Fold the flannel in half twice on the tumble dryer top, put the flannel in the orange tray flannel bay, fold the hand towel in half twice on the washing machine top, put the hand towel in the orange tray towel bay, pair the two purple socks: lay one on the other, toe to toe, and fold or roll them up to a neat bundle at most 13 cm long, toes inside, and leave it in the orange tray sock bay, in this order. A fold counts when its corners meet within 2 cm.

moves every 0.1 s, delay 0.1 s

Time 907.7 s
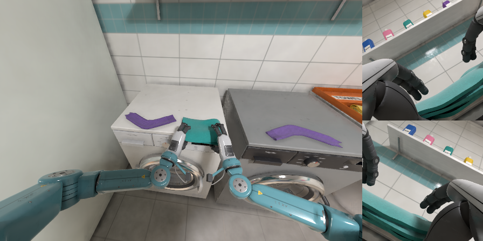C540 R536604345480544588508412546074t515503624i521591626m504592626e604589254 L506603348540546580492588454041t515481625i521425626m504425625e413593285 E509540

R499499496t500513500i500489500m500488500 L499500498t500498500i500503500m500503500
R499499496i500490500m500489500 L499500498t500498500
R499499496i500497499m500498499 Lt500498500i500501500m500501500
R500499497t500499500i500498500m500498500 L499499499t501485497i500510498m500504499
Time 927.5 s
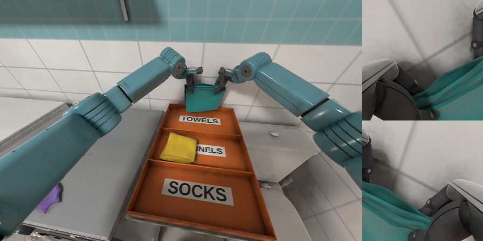C540 R542567388469592524514479597006t514531625i522553626m504553626e584545288 L512567392529594517486521403007t515469625i520447626m504447625e445546311 E509540

R500502499503501499500 L500501500503501500500
R500504498507502499500e511505495 L499503501507502499500
R500505498509503499500 L499505501509503498500
R500505498510503498500 L499505502510503498500i500513495
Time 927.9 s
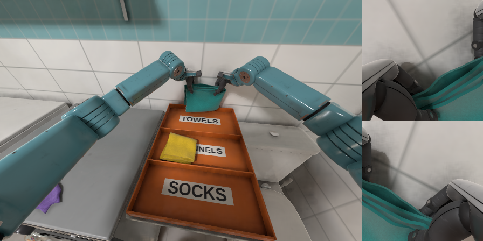C540 R542568388471590533517470594007t514531625i522553626m504554626e588547287 L512568393530592524483530406007t515469625i520447626m504447625e441550311 E509540

R501506499510503498500 L500505503510503498500
R501505499510502498500 L500505502510503498500
R500505498510502498500 L500505501510502498500
R499504498508501499500 L499504500508501498500e490509499
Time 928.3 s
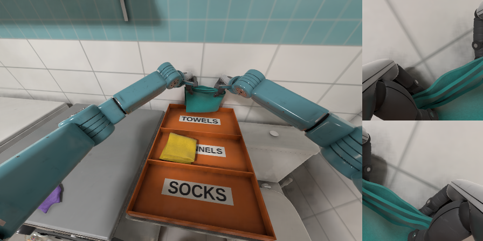C540 R542571388475585547519456588007t514532625i522553626m504554627e591553284 L513570394534587536481544412007t516469625i521447626m504446626e437556310 E509540

R500504498 L500505498
R500505497501499500500 L499504496501499500500
R500503496 L499504495
R500503496500499500500 L499503495500499500500
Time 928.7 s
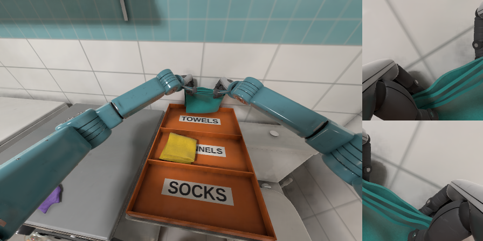C540 R541572387475583550518453586007t514532625i522554626m504554627e592555283 L512571393534585539482547414007t516469625i521447626m504446626e435558309 E509540

R500503497 L499503496500499500500
R500503497500499499500 L499503496
R500502498 L499503496500499500500
R499502498500499500500 L499502497
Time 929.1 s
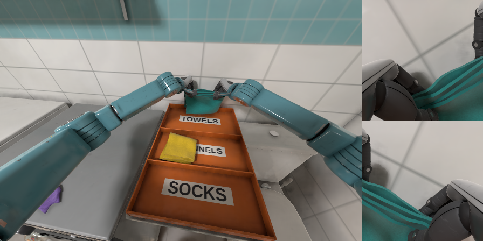C540 R541573385475583550517453587007t515532625i522554626m504554627e593556283 L512573391534585539483547413007t516469625i521447626m504446626e433559309 E509540

L499502499
hold
hold
hold
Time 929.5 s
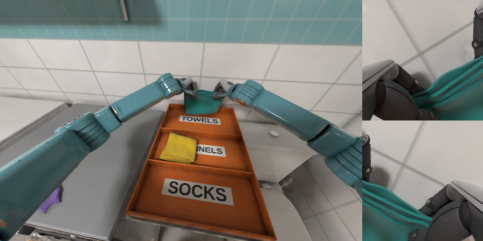C540 R541573385475583550517453587007t515532625i522554626m504554627e594556282 L512573391534585539483547413007t516469625i521447626m504446626e433560309 E509540

R500501499 L500500498
R500502497 L499501497
R500503496 L499503495500499500500
R499503495501499500500 L499504494501499500500
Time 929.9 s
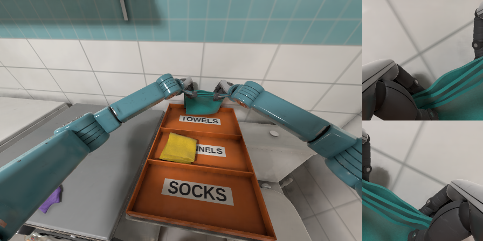C540 R541574384474583550517453587007t515532625i522554626m504554627e594557282 L512574389534585540484547413007t516469625i521447626m504446626e432561308 E509540

R499505493 L498505493501499500500
R499506492501499500500 L498505491501499500500
R499507492501499499500e507503495 L498506491501499500500
R499506492501499499500 L498506492501499500500
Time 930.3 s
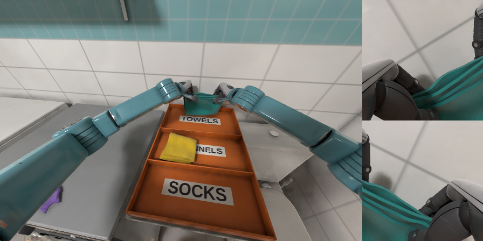C540 R540577381474582550515452586007t515532625i522554626m504554627e596559280 L511576386533585541485548414007t516469625i521447626m504446626e430564307 E509540

R499506493502499500500 L498507492501499500500
R499507492502499500500 L499507490501498500500
R499507492 L499507490502499500500
R499506492502499500500 L498507491502499499500
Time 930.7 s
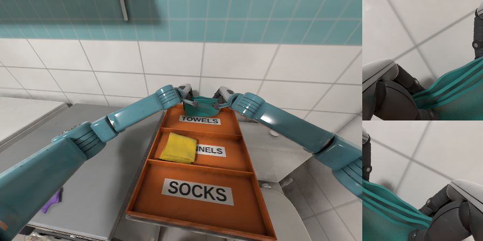C540 R540579378474581552514450585007t515532625i522554626m504554627e598561278 L510579382533584544487550414007t516469625i521447626m504446626e428567306 E509540

R498507492 L498507491502499499500
R499508493502499499500 L499507491502499500500e494505497
R499507493503499499500 L499507491503500500500
R498508492 L499507492
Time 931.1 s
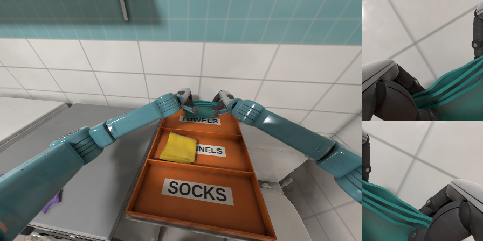C540 R539582375474580554512447584007t515532625i522554626m504554627e600565276 L510581378533582547488553416007t516468625i521447626m504446626e426570304 E509540

R498506493502499500500 L498508493502500500500
R499506495502499500500 L499507494502499500500
R499505496 L499505495
R499504497501500500500 L499503496501500500500
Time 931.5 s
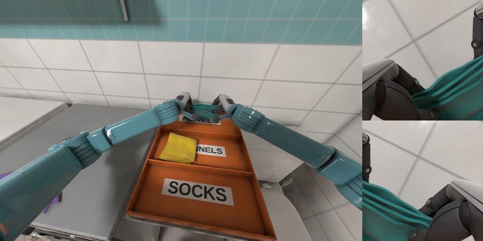C540 R539585372473578556511445583007t515532625i522554626m504554627e601568274 L509584376533581549489555417007t516468625i521446626m504446626e424573302 E509540

hold
L500501500
hold
hold
R500498499499500500500 L500498500499500500500
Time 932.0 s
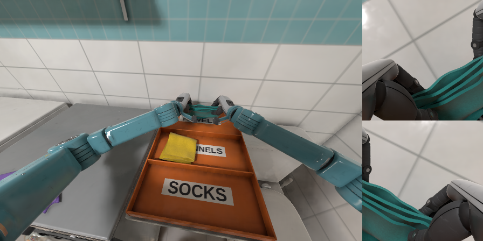C540 R539585372473578556511444582007t515532625i522554626m504554627e601568273 L509585375533580549488555418007t516468625i521446626m504446626e424574302 E509540

R501496499498500500500 L500496500497500500500
R501494499496500500500 L500493500495500501500
R500492499494500501500 L500491499494500501500
R500490498492500501500e502482506 L500490498493500501500
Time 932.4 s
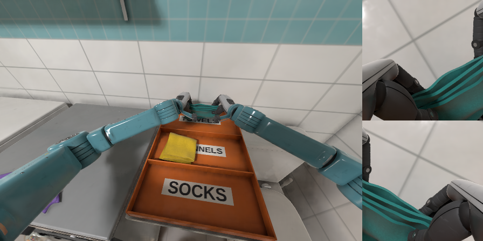C540 R539583372473580553512448585007t515532625i522554626m504554627e601565275 L509583375532583545488551415007t516468625i521447626m504446626e425571304 E509540

R500489497491500501500 L499489497491500501500
R501489496490500501500 L499489496490500502500
R500489495489500502500 L499489496490500502500
R499490495489500502500 L499490496490500501500
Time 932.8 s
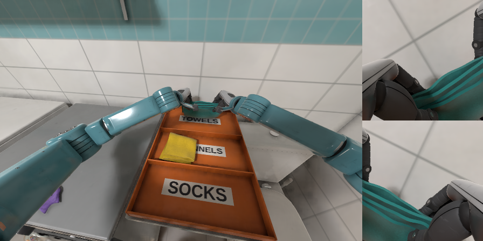C540 R539579370471586542512460591007t515532625i522553626m504554627e602558277 L509579373531589534487539409007t516469625i521447626m504446626e426565306 E509540

R498491494490500501500 L498491495489499501500
R498492493490500501500 L498492494490499502500
R499492492491500501500 L499493493491500502500
R499493492491500501500 L498493493491500501500
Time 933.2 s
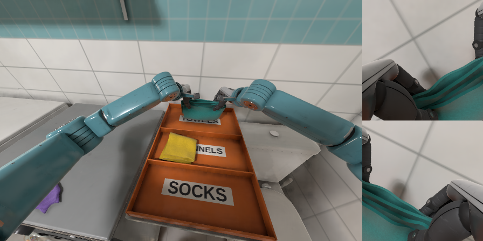C540 R538575366469591529513474596007t514532625i522553626m504554626e601553279 L508575371529594521487525404007t515469625i521447626m504446625e428561308 E509540

R498495491492500501500 L498494492492500501500e501489502
R498496492493500501500 L498496492493500501500
R498497492494499501500 L498498493494500501500
R499499494495499501500 L498499494495500501500
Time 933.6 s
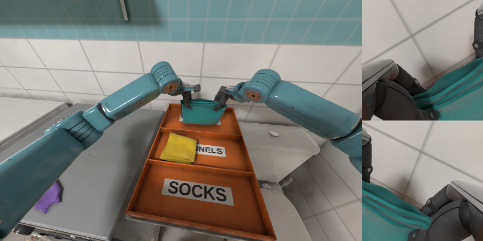C540 R537574363468593519514485598006t514531625i522553626m504553626e600550280 L507574367528596510487514402007t515469625i521448626m504446625e429558309 E509540

R500499496497500500500 L499499496t502479493
L500499497499500500500
R500500499499500500500 L500499499499500500500
R500500500
